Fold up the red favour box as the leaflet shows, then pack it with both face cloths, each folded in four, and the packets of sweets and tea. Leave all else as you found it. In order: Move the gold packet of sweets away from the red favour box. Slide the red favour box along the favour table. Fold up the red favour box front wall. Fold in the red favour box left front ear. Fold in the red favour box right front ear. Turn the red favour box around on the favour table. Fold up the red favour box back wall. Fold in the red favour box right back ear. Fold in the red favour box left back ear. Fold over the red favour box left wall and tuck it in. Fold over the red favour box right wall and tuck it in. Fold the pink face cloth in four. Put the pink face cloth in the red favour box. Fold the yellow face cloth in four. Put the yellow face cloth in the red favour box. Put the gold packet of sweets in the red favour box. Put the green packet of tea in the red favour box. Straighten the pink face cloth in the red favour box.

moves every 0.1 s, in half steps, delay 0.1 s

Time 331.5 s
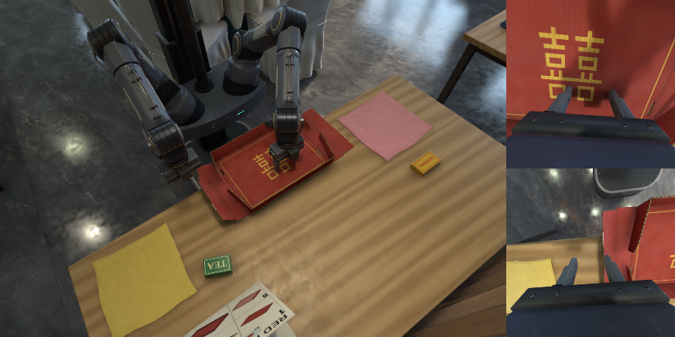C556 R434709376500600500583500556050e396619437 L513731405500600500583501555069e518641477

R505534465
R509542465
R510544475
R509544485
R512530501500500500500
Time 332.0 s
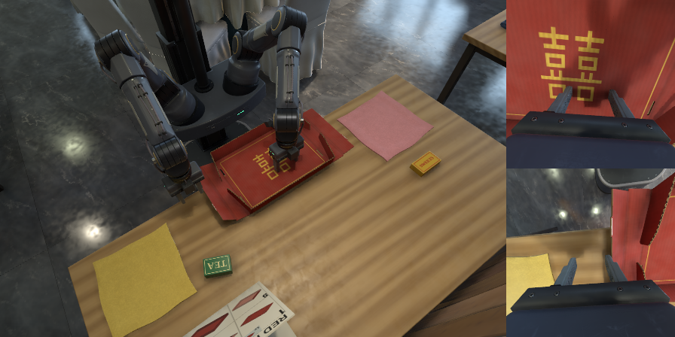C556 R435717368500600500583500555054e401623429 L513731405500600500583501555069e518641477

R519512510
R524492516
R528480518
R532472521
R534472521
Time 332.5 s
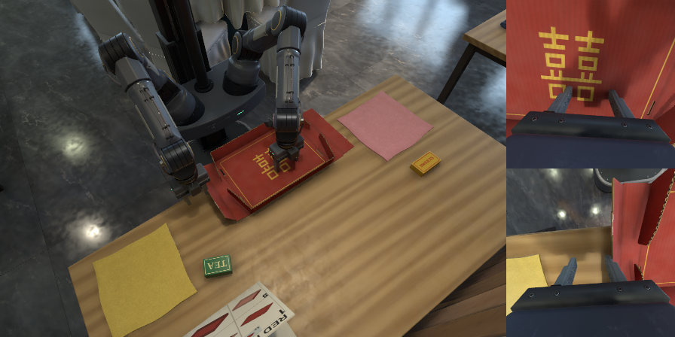C556 R439719369500600500583500555053e404624428 L513731405500600500583501555069e518641477

R534476523
R536478525
R538480525
R538484525
R538484525
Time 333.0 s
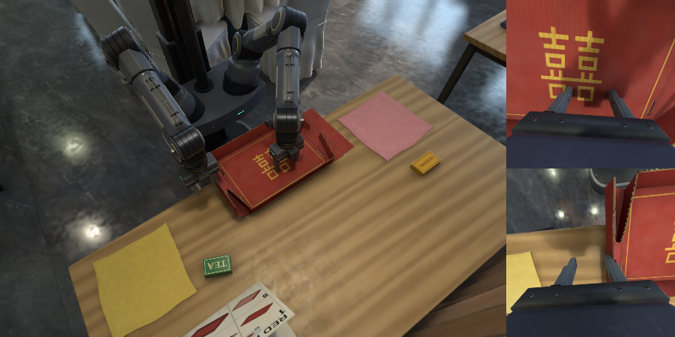C556 R448713375500600500583500555053e405622432 L513731405500600500583501555069e518641477

R538484523
R536486523
R534488523
R532492523
R532496521
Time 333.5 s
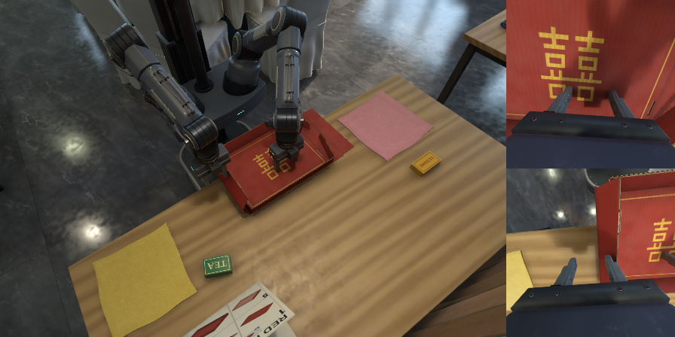C556 R456710380500600500583500556053e408621434 L513731405500600500583501555069e518641477

R530500521
R528502520
R524502516
R517502513
hold
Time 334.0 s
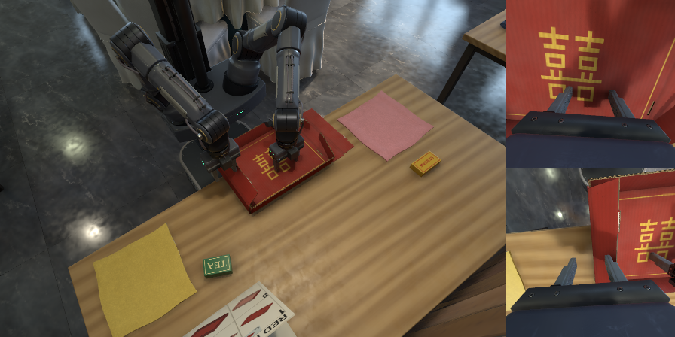C556 R463710384500600500583500555053e411621434 L513731405500600500583501555069e518641477

hold
hold
hold
R505502506
R507506507
R509510507
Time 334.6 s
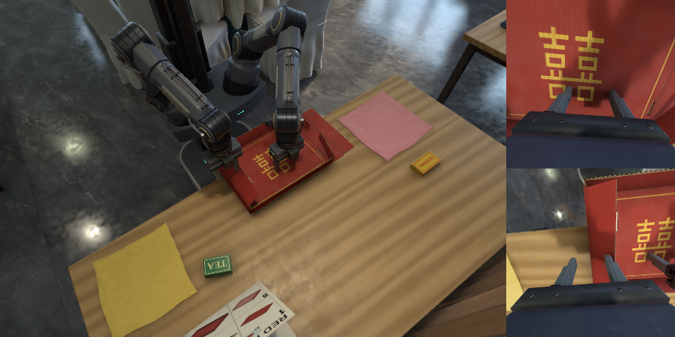C556 R464711385500600500583500555053e412621434 L513731405500600500583501555069e518641477

R509510507
R509510507
R509510507
R509510507
R507510507500500500503
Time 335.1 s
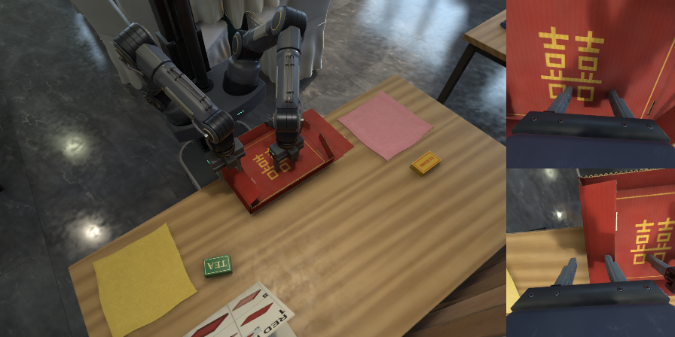C556 R466713386500600500583500555053e413622434 L513731405500600500583501555069e518641477

R507512507500500500503
R507514507500500500503
R507514505500500498503
R505512506502500498495
R505514506502500500500
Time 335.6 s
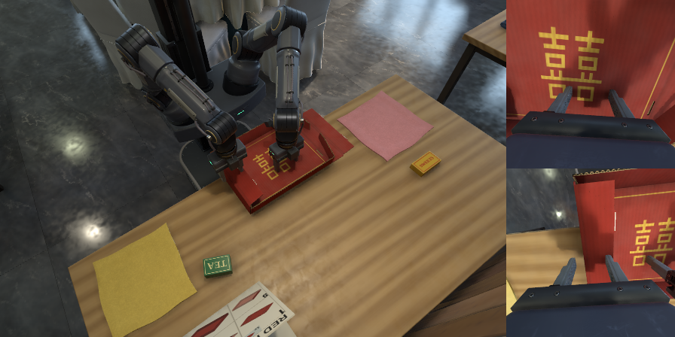C556 R467716387500600499583500555056e414622434 L513731405500600499583501555069e518641477

R505516506
R500518502
R500518504500500500496
R502518504
R500518502
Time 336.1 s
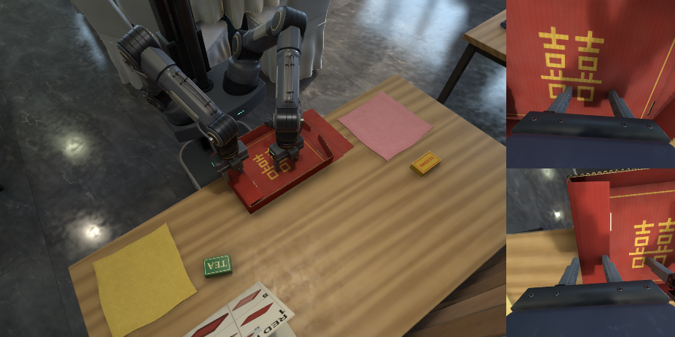C556 R468718388501600500583499555043e416623433 L513731405500600499583501555069e518641477

R500522502
R500526502
R500500500
R500500500500500500503
R500500502500500500503
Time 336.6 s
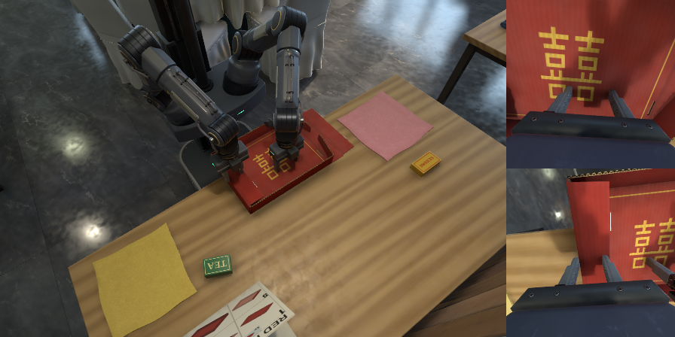C556 R469718388500600500583500555044e416623433 L513731405500600499583501555069e518641477

R500502502500500500503 L500524504
R500502502500500500495
hold
R498502500
R498502500500500500505
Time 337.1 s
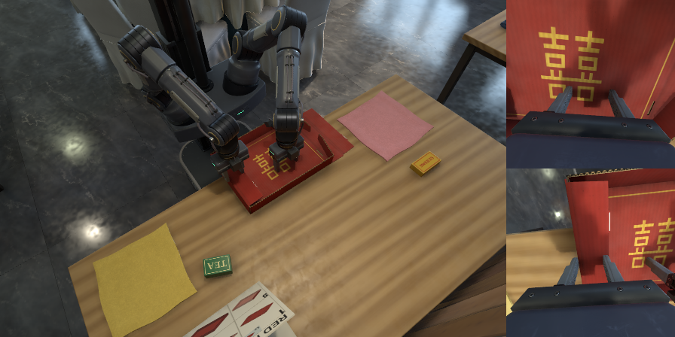C556 R469718388501600500583500555044e416623433 L513731405500600499583501555069e518641477

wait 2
R500502502500500500517
R498502502
R496502500
hold
R496502500500500502500
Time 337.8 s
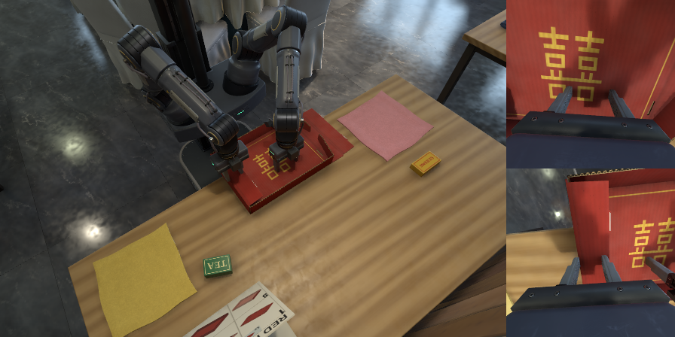C556 R469718388501600500583499555043e415623433 L513731405500600499583501555069e518641477

R500504500
R500506500
R500510500
R498512502500500500493
R498516502
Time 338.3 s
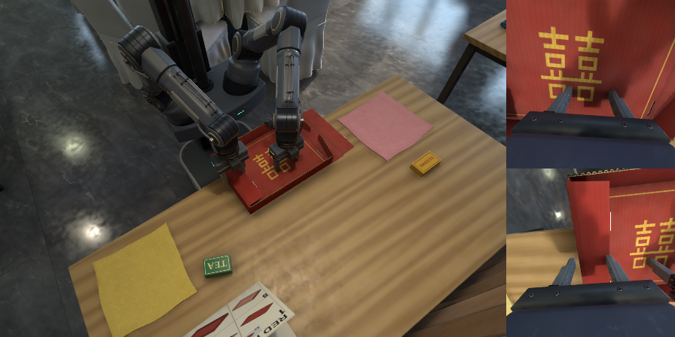C556 R468719388500600500583500555058e416623433 L513731405500600499583501555069e518641477

R500516502
R500516504500500500504
R498516502500500502493
R498516500
R498516500 L500522504
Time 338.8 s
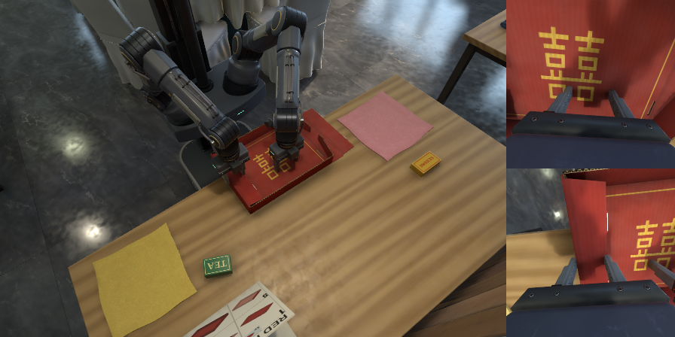C556 R469722388501600500583499555052e417624432 L513731405500600499583501555069e518641477

R498514498498500500504
R498516500500500500504
R498516498
R496516498500500500504
R494514499
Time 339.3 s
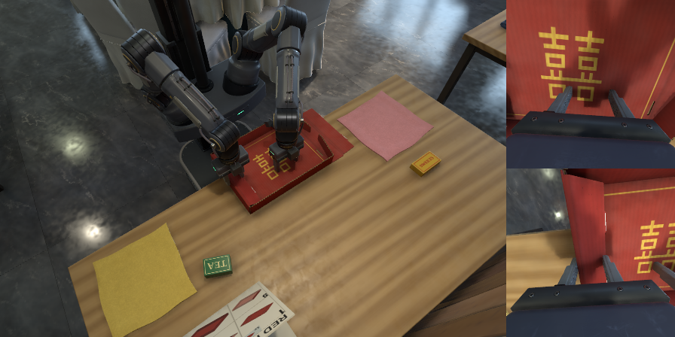C556 R468724388500600500583500555045e418625431 L513731405500600499583501555069e518641477

R494510499
R496506498500500502504
R498506500500500500504
R498506502500500500504
R500506504500500500504
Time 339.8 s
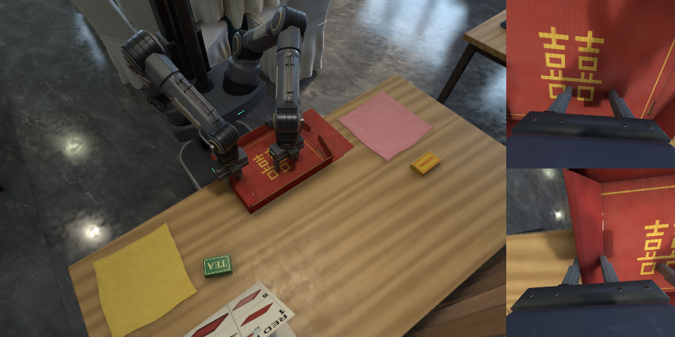C556 R467725387500600500583500555036e418625431 L513731405500600499583501555069e518641477

hold
hold
R503506506500500500504
R502506504
R503508506502500500504
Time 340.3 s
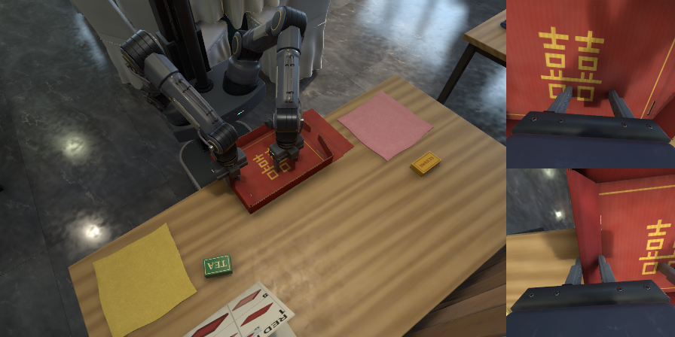C556 R467725386500600499584500555028e417625431 L513731405500600500583501555069e519641477

R500510504
R498512504502498500504
R496514504
R496514504500500500504
R496514502
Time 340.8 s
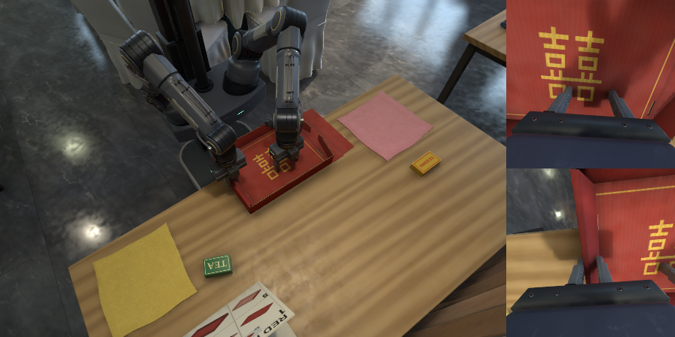C556 R466726386501600500583500555022e417625430 L513731405500600499583501555069e519641477

R494516503
R494516501500500502504
R492516501
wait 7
R492512501
R490510501
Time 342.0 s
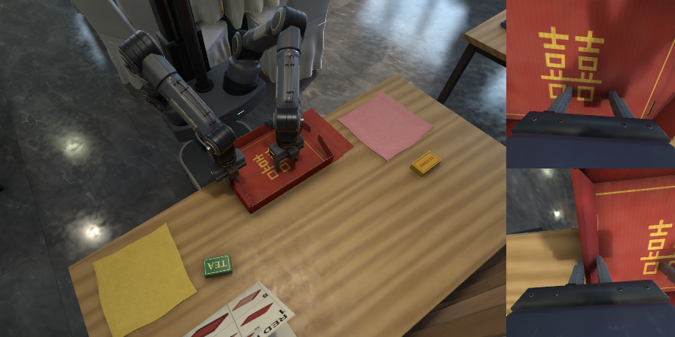C556 R466726386502600500583499555021e416625430 L513731405500600499583501555069e518641477

R490506501
R490504501
R490500501
R490498501498500504504
R490496501
hold
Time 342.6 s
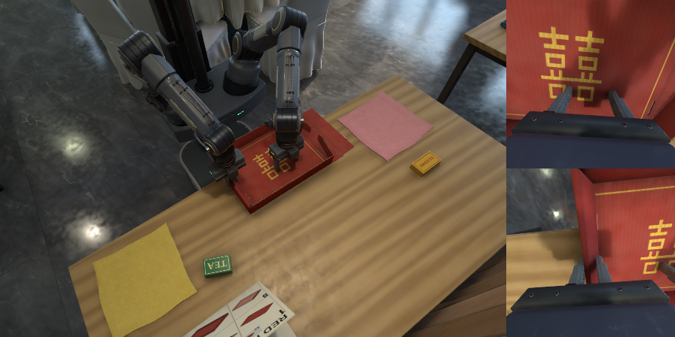C556 R466726386502600500583498555020e416625430 L513731405500600500583501555069e518641477

R492496501
hold
hold
hold
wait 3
R494496501498500504490
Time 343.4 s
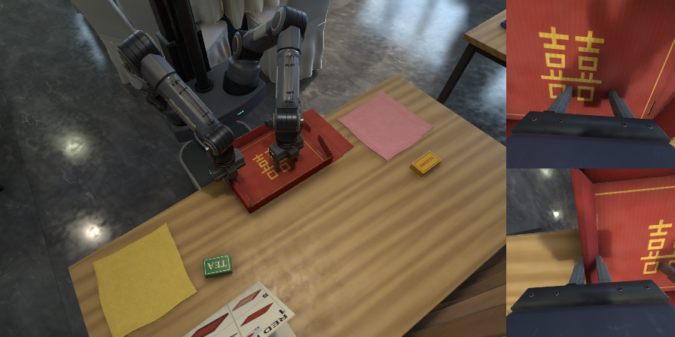C556 R465726386502600500583498555020e415625430 L513731405500600500584501555069e518641477

hold
R494498501499500506491
R494498501497500506491
R494498501497500506491
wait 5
R496498500499500506515
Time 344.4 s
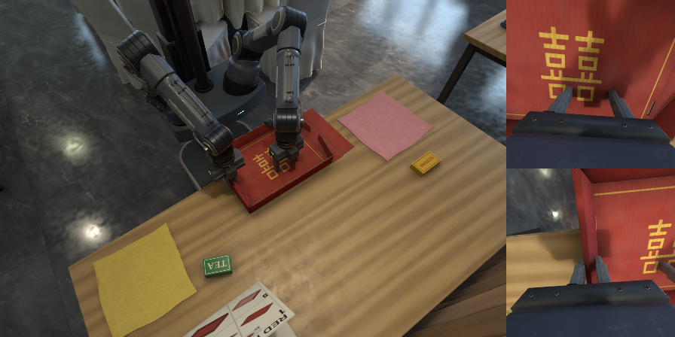C556 R465726386503600501584497555018e415625430 L513731406500600500584501555069e518641477

R502500502499500506507
R504502502
hold
R502504502497500506505
R500508500
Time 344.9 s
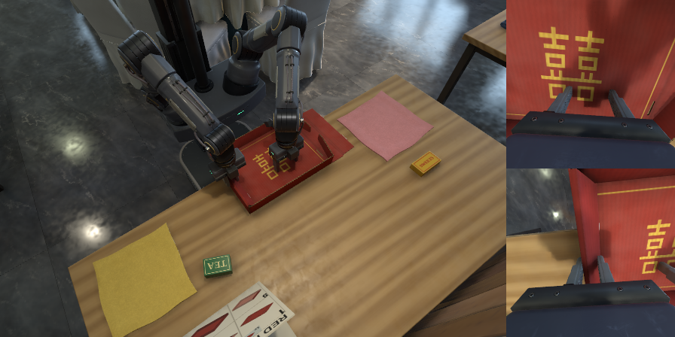C556 R466726386502600501584498555025e416625430 L513731405500600500584501555069e518641477

R502512502
R502516500
R500516502500500500500
R500516500
R500516502
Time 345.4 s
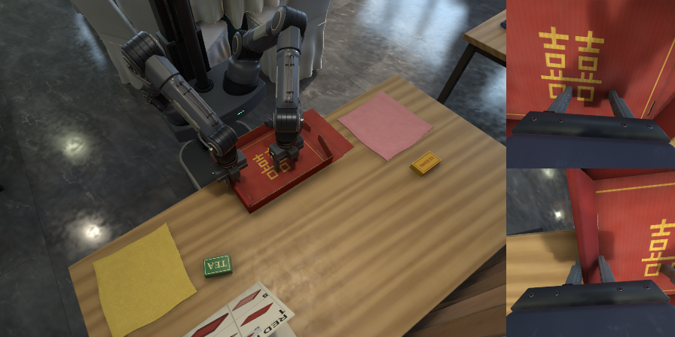C556 R467728386501600500584500555027e418626430 L513731405500600500584501555069e518641477

R500512502500500502505
R500508502
hold
hold
R498500500500500500497
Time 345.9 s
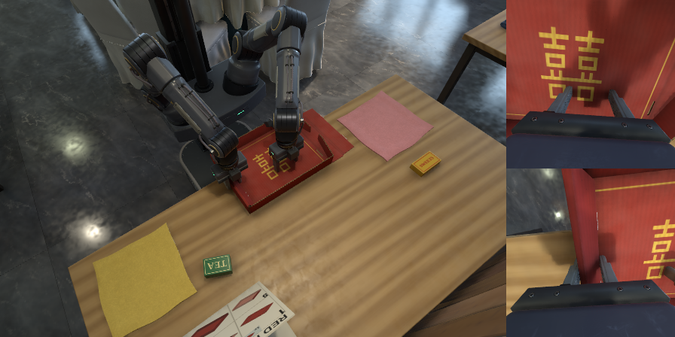C556 R467730387500600500584500555033e419627429 L513731405500600500584501555069e518641477

hold
hold
hold
hold
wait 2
R500498500498500500492
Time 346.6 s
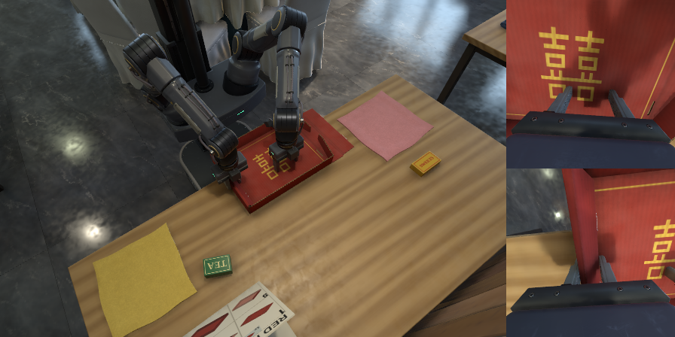C556 R467730386500600500584500555031e419627429 L513731405500600500584501555069e518641477

R498496500498500500490
R498494500498500500490
R496492500498500502490
R496492500498500502490
R496492500498500502490
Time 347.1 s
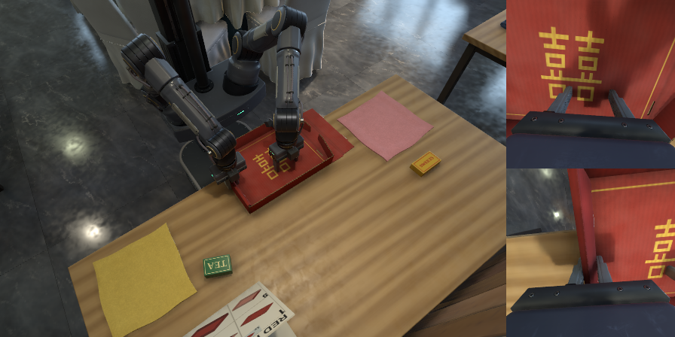C556 R466730386501600500584499555020e418626429 L513731406500600500584501555069e519641477

R498492502498500502492
R500494502498500502493
R502494504
hold
hold
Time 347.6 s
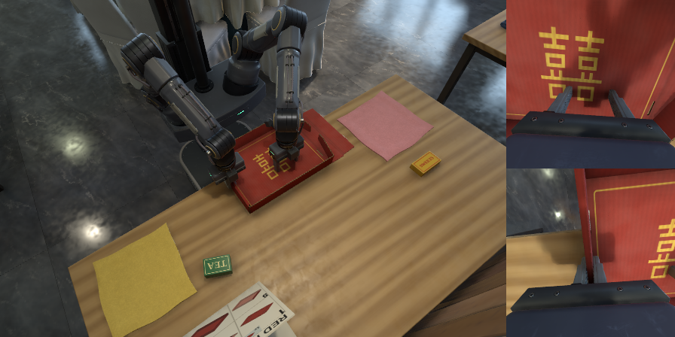C556 R465730385500600500584500555009e417626429 L513731406500600500584501555069e519641477

R505494506500500500497
hold
hold
R502498504
R500500502
R500502502
R500504502
R500506502
R500508502
hold
R500510502
hold
hold
hold
R500512502
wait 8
R500500500
hold
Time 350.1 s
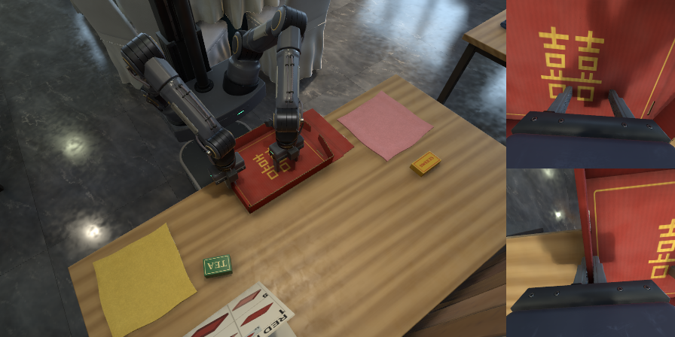C556 R465730385500600500584500555009e418626429 L513731406500600499584501555069e519641477

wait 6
R500500502500500500505
R500508502
R500514504
hold
R500510502500500500497
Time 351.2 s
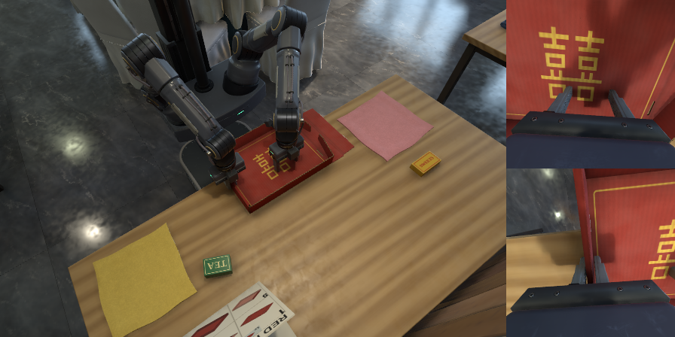C556 R465731386501600500584500555013e418626429 L513731406500600500584501555069e519641477

hold
hold
hold
hold
hold
hold
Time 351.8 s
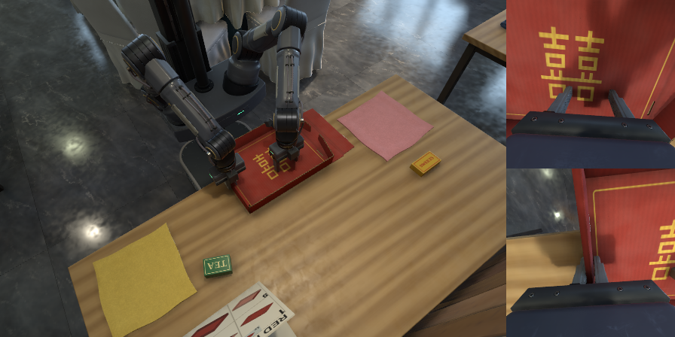C556 R465731386501600500584499555011e418627428 L513731406500600500584501555069e519641477

hold
R498500498498500502503
R498498498498500502508
R498496498
R498494498
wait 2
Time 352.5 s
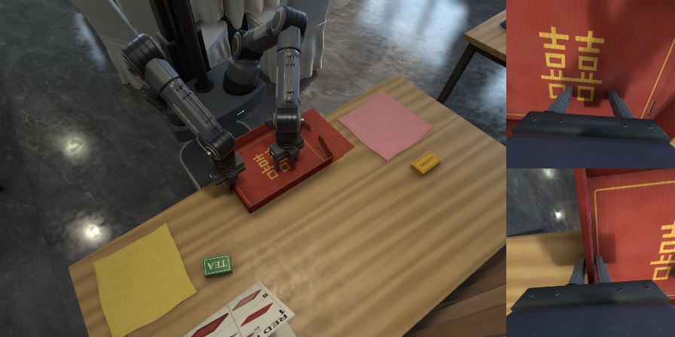C556 R464731385500600500584500555019e418627428 L513731406500600500584501555069e519641477

hold
R500478502
R500456504
R500440504500500500506
R500438504
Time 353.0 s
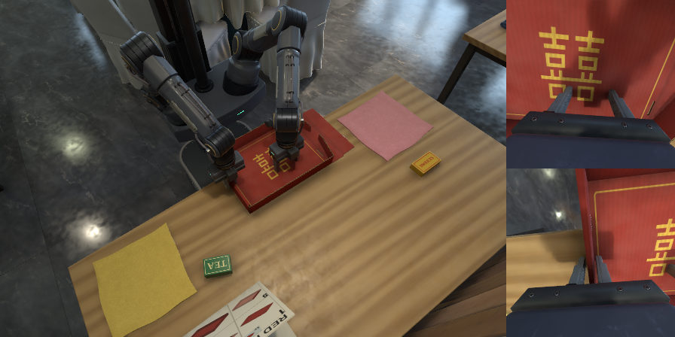C556 R464726385500600500584500555019e416625430 L513731406500600500584501555069e519641477

R502446504
R502458504
R502476504500500500496
R500490502500500500475
R500498500
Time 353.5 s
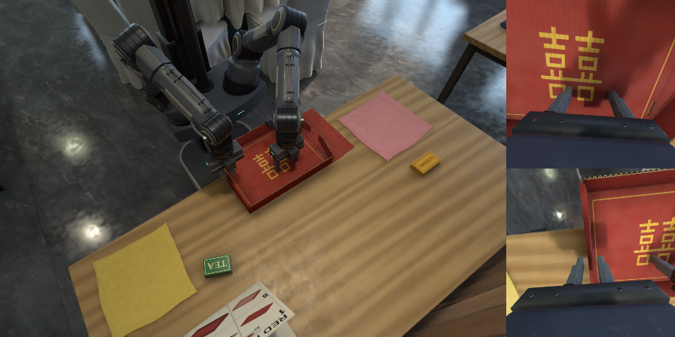C556 R465714386500600500584500555025e413622434 L513731406500600500584501555069e519641477

R502500500
R502502500
R500504502
hold
hold
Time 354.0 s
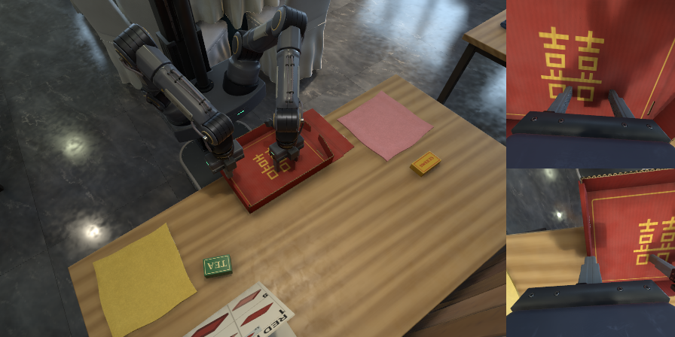C556 R465715386500600500584500555000e413622433 L513731406500600500584501555069e519641477

R500498500
hold
R500500500
R500506502
R500510502
R500514500
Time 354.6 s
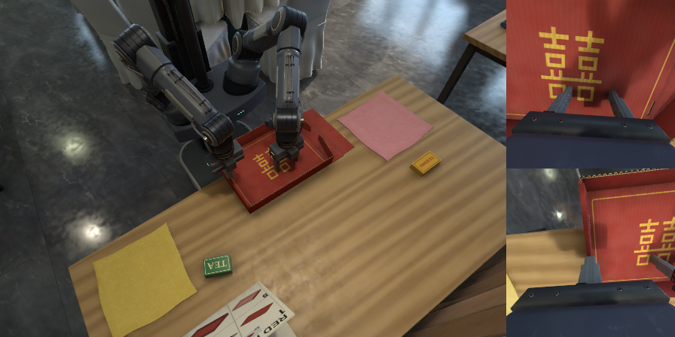C556 R465716386500600500584500555000e413622433 L513731406500600500584501555069e519641477

R500514500
R498514502
R498516502
R498520502
R498524502
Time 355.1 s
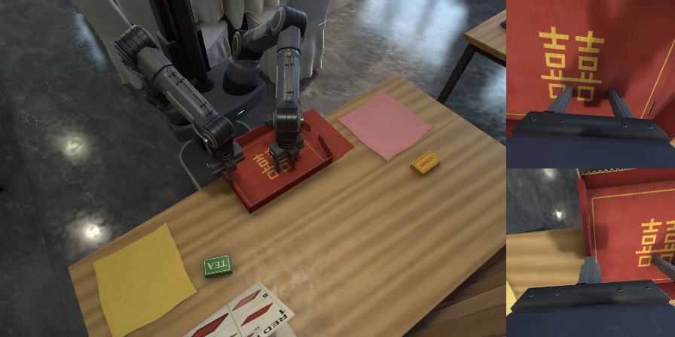C556 R465717386500600499584500555000e414623433 L513731406500600499584501555069e519641477

R498526502
hold
hold
R498528502
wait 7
R500530502
R500534504
R503536506
R505538506 L500524502
R505538508
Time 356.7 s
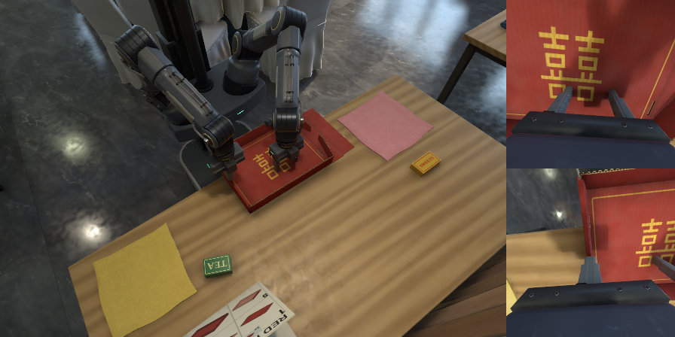C556 R465718386500600499584501555000e414623432 L513731406500600499584501555069e519642477

R507540507
R509540509
hold
R511538511
L498524502
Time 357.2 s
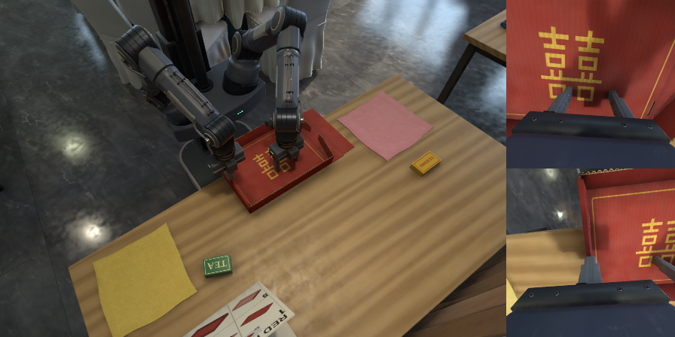C556 R465718386499600499584501554000e415623433 L513731406500600499584501555069e519642477

hold
hold
R511540511
hold
R511538511
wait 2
R507520507
R502502504
R500488502500500500500
R498478500496500504528
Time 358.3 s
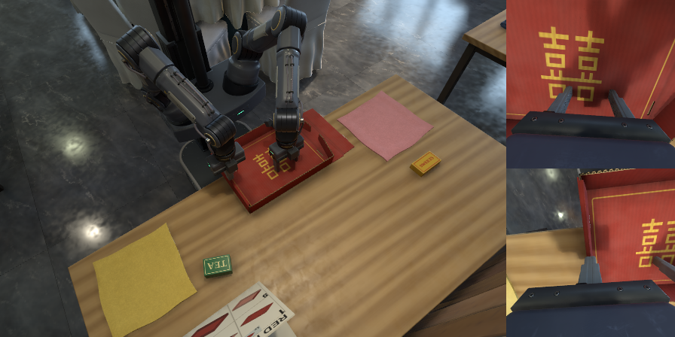C556 R465717386499600499584502555000e415623433 L513731406500600499584501555069e519642477

R498480498493500509500
R498490500491500511500 L500522504
R500498500495500509500
hold
hold
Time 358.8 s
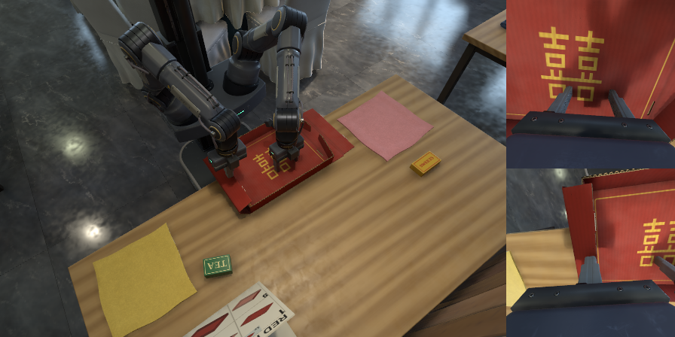C556 R465714386492600494583510554000e416622435 L513731406500600500584501555069e518641477

L500524502
hold
hold
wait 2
R500502500
hold
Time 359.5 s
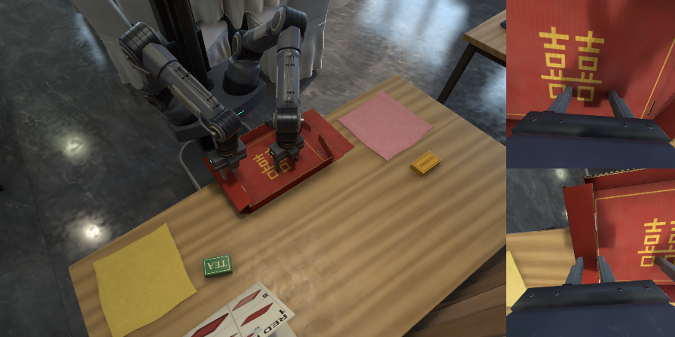C556 R465714386492600495583510554028e417622435 L513731406500600500584501555069e518641477

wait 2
R500504500
R498508500
R498512502
R498512502
R498512502
